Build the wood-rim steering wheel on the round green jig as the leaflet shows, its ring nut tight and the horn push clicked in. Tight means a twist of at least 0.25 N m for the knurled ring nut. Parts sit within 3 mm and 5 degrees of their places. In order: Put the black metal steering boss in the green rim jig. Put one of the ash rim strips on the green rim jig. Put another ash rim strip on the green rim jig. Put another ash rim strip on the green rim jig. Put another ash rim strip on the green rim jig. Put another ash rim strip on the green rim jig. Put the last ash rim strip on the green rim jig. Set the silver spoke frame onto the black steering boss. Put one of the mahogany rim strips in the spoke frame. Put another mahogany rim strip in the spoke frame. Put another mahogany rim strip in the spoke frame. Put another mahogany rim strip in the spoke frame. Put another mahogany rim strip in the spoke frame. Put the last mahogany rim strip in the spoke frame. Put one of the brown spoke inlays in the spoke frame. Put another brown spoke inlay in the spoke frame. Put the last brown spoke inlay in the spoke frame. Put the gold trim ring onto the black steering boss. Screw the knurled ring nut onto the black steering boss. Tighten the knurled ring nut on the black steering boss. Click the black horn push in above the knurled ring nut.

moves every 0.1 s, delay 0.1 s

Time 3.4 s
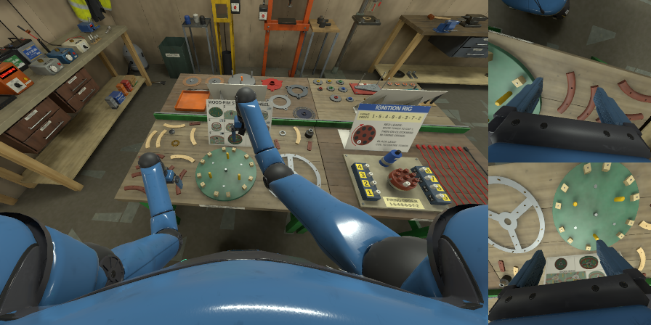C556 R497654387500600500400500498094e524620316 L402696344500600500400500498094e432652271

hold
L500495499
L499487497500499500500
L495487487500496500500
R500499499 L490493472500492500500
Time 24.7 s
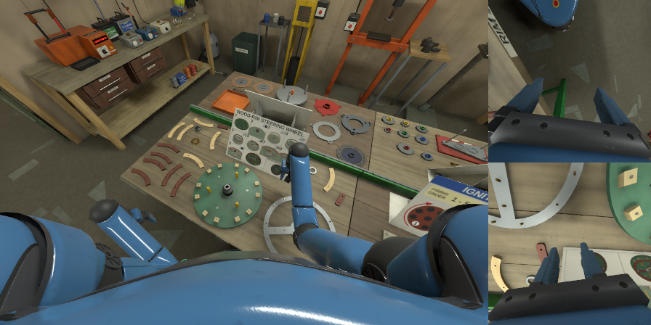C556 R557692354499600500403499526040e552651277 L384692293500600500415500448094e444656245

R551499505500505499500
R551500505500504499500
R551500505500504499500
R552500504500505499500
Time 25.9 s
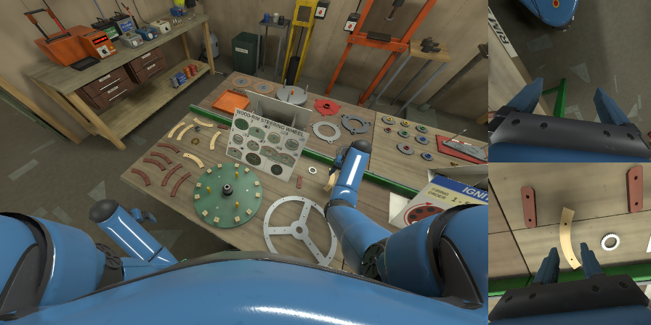C556 R622700361500600500411500546040e578639294 L384692293500600500415500448094e444656245

R506520501
R501512500501501499500
R499503500
hold
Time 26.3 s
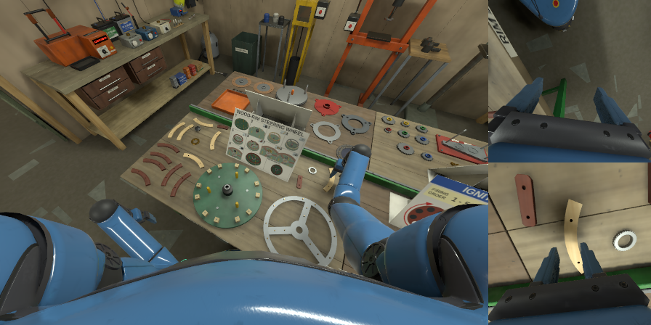C556 R623704361500600500412500547040e579638294 L384692293500600500415500448094e444656245

hold
hold
hold
R500500501
R500501501
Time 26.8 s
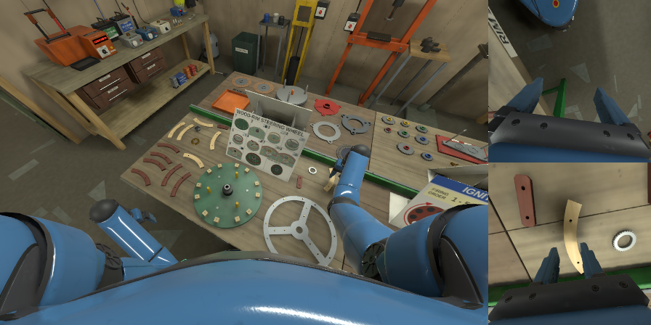C556 R623704361500600500412500547040e579638294 L384692293500600500415500448094e444656245

hold
hold
hold
R500509501
R500518502
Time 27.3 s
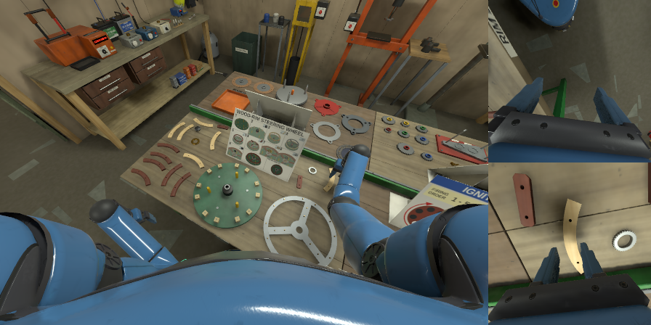C556 R623706362500600500412500547040e580637295 L384692293500600500415500448094e444656245

R500521502
R500519501
R499513500
R499507500
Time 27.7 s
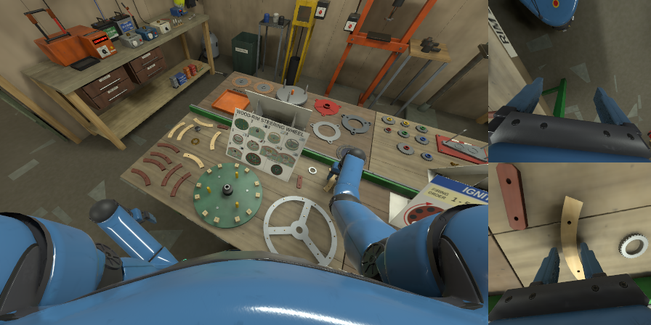C556 R623714362500600500412500547040e581636297 L384692293500600500415500448094e444656245

hold
hold
R500499500500500500460
hold
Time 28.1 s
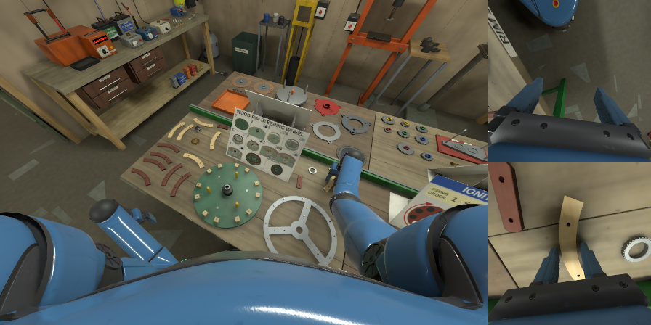C556 R623715362500600500412500547040e581636297 L384692293500600500415500448094e444656245

hold
hold
hold
hold
R501499500
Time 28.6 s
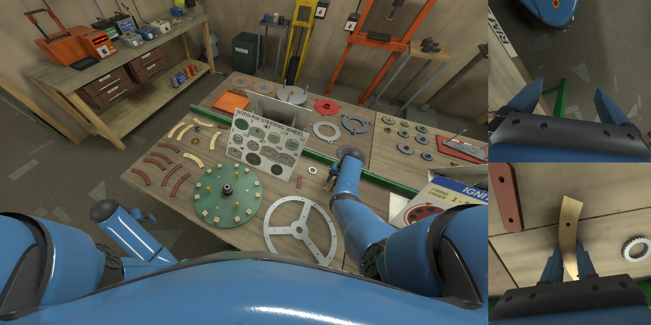C556 R623715362500600500412500547026e581636297 L384692293500600500415500448094e444656245

R501492500
R501483500
R500474499
R500470499
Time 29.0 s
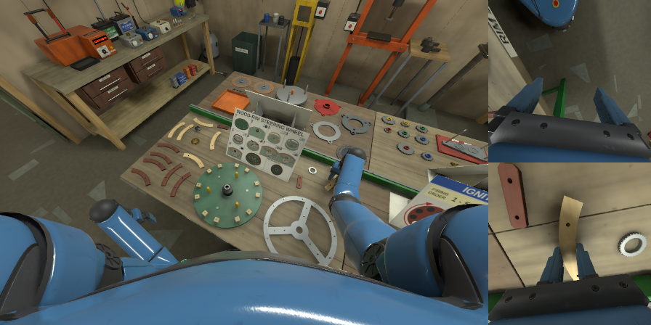C556 R623706362500600501412500547026e580637295 L384692293500600500415500448094e444656245

R500481500
R500494500
hold
hold
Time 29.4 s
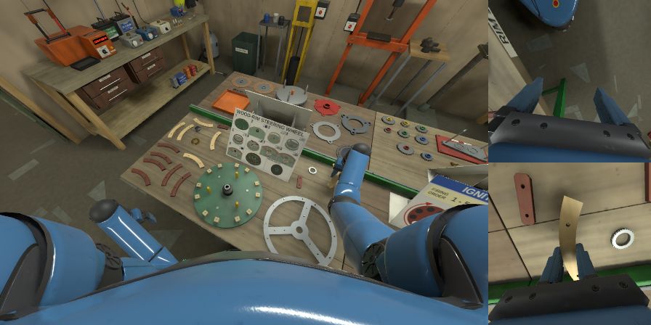C556 R623703362500600500412500547026e580637295 L384692293500600500415500448094e444656245

R498490500
R494480499
R482477494
R470478490500501500500
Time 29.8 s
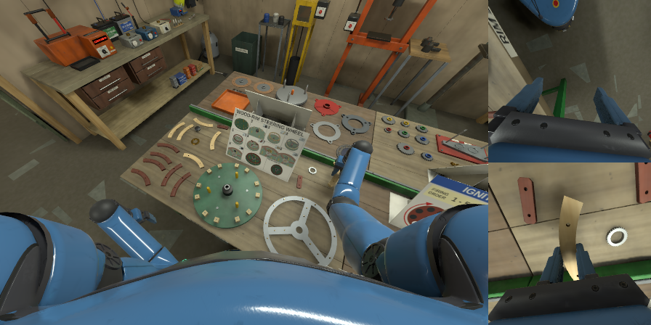C556 R617695360501600501412500547026e577640293 L384692293500600500415500448094e444656245

R461485488
R456494487499501501500
R457499487
R462501487
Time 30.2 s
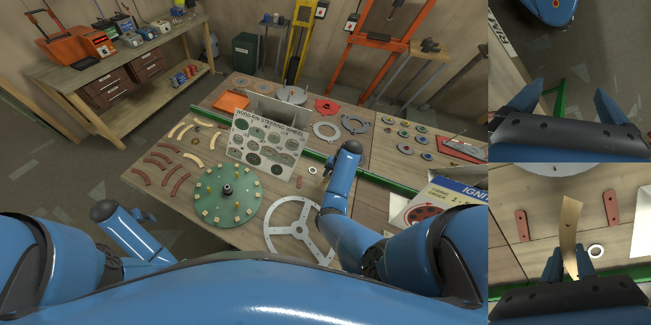C556 R602692356501600500412500548026e567647285 L384692293500600500415500448094e444656245

R471501489
R481500492500501500500
R491500496
R497500499
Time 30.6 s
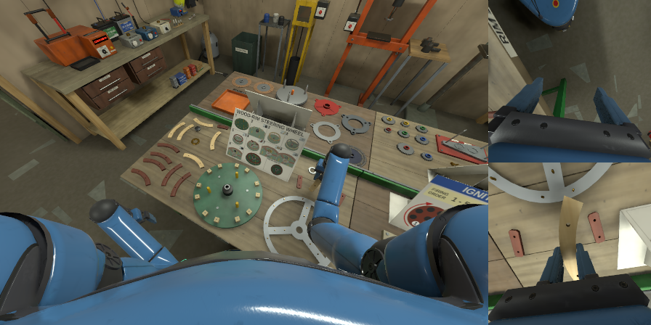C556 R592692352501600500413500549026e562650280 L384692293500600500415500448094e444656245

hold
hold
R500500500
B500503498
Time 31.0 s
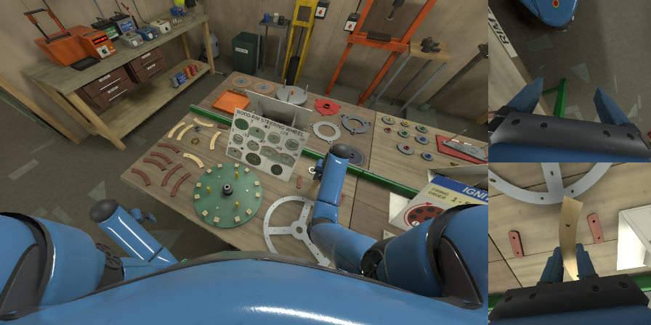C556 R592692352500600500413500549026e562649279 L384692293500600500415500448094e444656245

B499507494
B499512489
B499516485
B499521481
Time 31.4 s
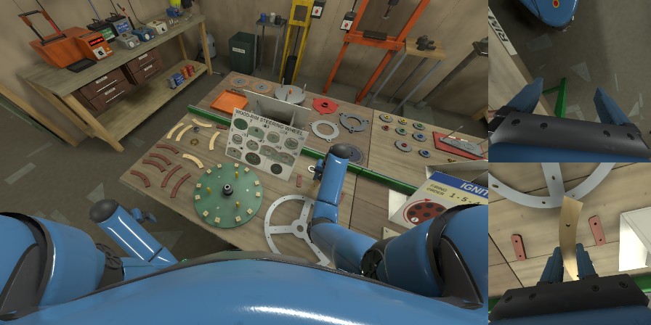C556 R592692352500600500413500549026e563649280 L384692293500600500415500448094e444656245

B498526476
B498530472
B498534469
B498538465
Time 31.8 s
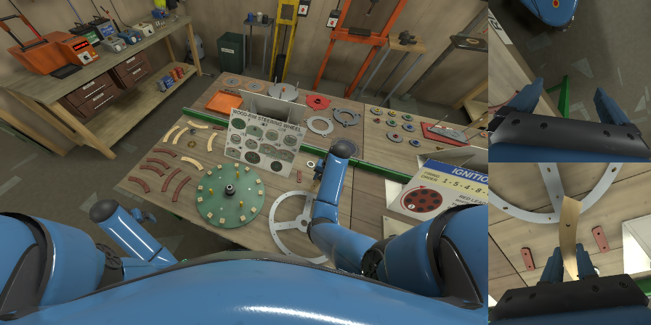C556 R592692352500600500413500549026e562650280 L384692293500600500415500448094e443656245

B498542461
B498545458
B498548456
B499550453
